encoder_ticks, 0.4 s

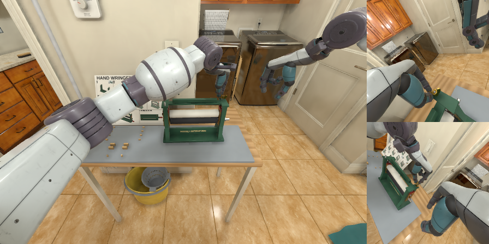R joints 145 72 -109 105 93 -59 11, 725 -393 326, 0 0 -100, 92 38 0, 24, tips 21 27 153, 22 89 154, 9 54 92. L joints 106 7 -68 75 54 -67 29, 864 -236 262, 9 -10 -99, -80 59 -13, 0, tips 22 -45 153, 26 -67 155, 8 -56 79. Torso joints 444. Base. Head -4 38. Camera 220 -7 592, 79 -6 -62, -8 -100 0
3696,2869,808,3240,3112,1376,2171,24,21,27,153,22,89,154,9,54,92,3249,2126,1279,2903,2661,1290,2376,0,22,-45,153,26,-67,155,8,-56,79,444,0,0,2048,1998,2481

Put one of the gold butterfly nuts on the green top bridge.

3698,2869,809,3241,3111,1374,2173,23,21,28,153,22,89,154,9,54,93,3284,2138,1285,2918,2670,1250,2418,13,22,-32,154,24,-81,155,8,-54,88,443,0,0,2048,1999,2481
